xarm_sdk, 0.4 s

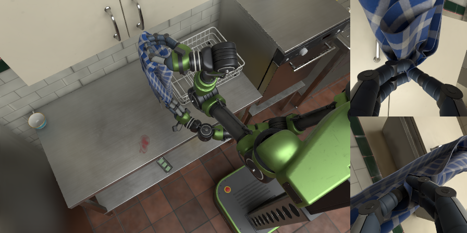R 558 347 1196, 66 32 68, -62 -28 73, 0, tips 0 -5 146, 12 4 147, -12 5 147. L 550 386 1644, 91 39 -9, -40 92 -2, 0, tips 0 8 145, 12 -6 146, -12 -6 147. Camera 12 596 2360, 36 -19 -91, -51 -86 -3
right.set_servo_cartesian([558.4, 346.7, 1195.6, 47.1, 0.5, 115.2])
right.set_gripper_position(0)
right.move_thumb(0.0, -4.9, 146.0)
right.move_index(11.5, 4.5, 147.3)
right.move_middle(-11.5, 4.6, 147.4)
left.set_servo_cartesian([549.6, 386.0, 1644.1, -169.2, 84.6, -145.9])
left.set_gripper_position(0)
left.move_thumb(0.0, 7.9, 145.0)
left.move_index(11.5, -6.3, 146.1)
left.move_middle(-11.5, -6.3, 146.6)

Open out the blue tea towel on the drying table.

right.set_servo_cartesian([561.1, 332.0, 1209.7, 52.9, 1.0, 117.8])
right.move_thumb(0.0, 19.0, 132.2)
right.move_index(11.5, -14.4, 137.3)
right.move_middle(-11.5, -14.5, 137.3)
left.set_servo_cartesian([540.5, 485.1, 1594.6, -111.3, 77.4, -81.1])
left.move_thumb(0.0, -13.2, 133.2)
left.move_index(11.5, 9.2, 138.8)
left.move_middle(-11.5, 9.9, 138.5)
